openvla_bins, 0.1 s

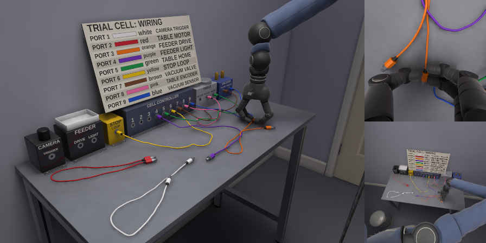R 297 4 1209, 0 91 42, -80 -25 54, 7, tips 0 -17 158, 15 11 159, -15 14 160. Camera 505, 0 -91 -41

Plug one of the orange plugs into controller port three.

128 128 127 128 128 128 0 128 130 127 128 127 127 128 127 127
